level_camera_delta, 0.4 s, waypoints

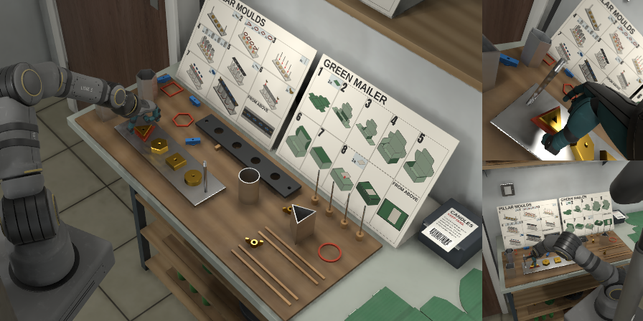R -247 1304 1421, -6 99 9, 78 -1 63, 47, tips 12 -2 101, 13 79 102, 5 37 62. Base. Camera 1349, 1 71 70, 100 -1 0

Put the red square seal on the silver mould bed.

R500419500500500500498t501502501i500500500m500500499 B500500500
